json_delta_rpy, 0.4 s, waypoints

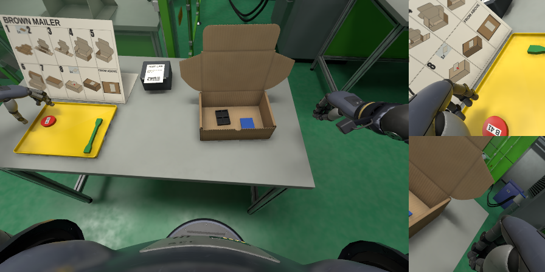R 496 -332 936, 24 5 -97, 94 23 25, 0, tips 14 45 123, 20 52 125, 4 50 125, -13 51 121, -28 53 109. L 506 644 870, 0 0 -100, -88 47 0, 83, tips 14 2 125, 22 -98 126, 5 -94 126, -13 -71 117, -26 -80 111. Camera 118 4 1391, 52 3 -85, 6 -100 0

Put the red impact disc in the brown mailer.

{"right": {"position": {"x": 0.1, "y": -0.2, "z": -0.2}, "thumb": {"thumb_x": 3.1, "thumb_y": 14.0, "thumb_z": -5.8}, "index": {"index_x": -0.7, "index_y": -8.8, "index_z": -3.7}, "middle": {"middle_x": 0.3, "middle_y": -2.9, "middle_z": -1.4}, "ring": {"ring_x": 0.0, "ring_y": 0.3, "ring_z": 0.0}, "little": {"little_x": 0.0, "little_y": 0.3, "little_z": 0.0}}, "left": {"position": {"x": 0.1, "y": 0.0, "z": 0.0}, "grip": 1.00, "thumb": {"thumb_x": 1.0, "thumb_y": 10.0, "thumb_z": -2.0}, "index": {"index_x": 1.6, "index_y": -7.4, "index_z": -1.2}, "middle": {"middle_x": 1.8, "middle_y": -12.3, "middle_z": -0.5}, "ring": {"ring_x": 3.0, "ring_y": 31.9, "ring_z": -46.2}, "little": {"little_x": 4.6, "little_y": 40.8, "little_z": -49.8}}}
